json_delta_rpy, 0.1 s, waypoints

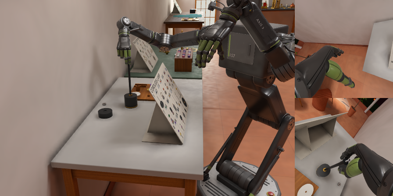R 491 -454 276, 0 1 -100, 54 84 1, 24, tips 15 27 124, 23 66 125, 7 66 125, -10 40 66, -21 39 59. L 550 214 436, 0 0 -100, -100 0 0, 96, tips 15 12 123, 21 -106 124, 4 -106 125, -13 -107 122, -28 -104 102. Base. Camera 1267 873 708, -51 -76 -40, -82 57 -3

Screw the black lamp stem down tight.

{"right": {"position": {"x": -0.3, "y": 0.7, "z": 1.0}, "rotation": {"roll": -0.5, "pitch": 0.1, "yaw": 9.4}, "grip": 0.13, "thumb": {"thumb_x": 0.0, "thumb_y": 6.1, "thumb_z": 0.0}, "index": {"index_x": 0.0, "index_y": -8.1, "index_z": 0.1}, "middle": {"middle_x": 0.0, "middle_y": -7.1, "middle_z": 0.1}, "ring": {"ring_x": 0.0, "ring_y": -0.3, "ring_z": -0.3}, "little": {"little_x": 0.2, "little_y": 0.0, "little_z": 0.0}}, "left": {"position": {"x": -0.7, "y": 0.8, "z": 0.3}, "rotation": {"roll": -0.1, "pitch": -0.1, "yaw": 0.0}}, "base": {"forward": -0.2, "left": -0.5, "turn_left": 0.0}}
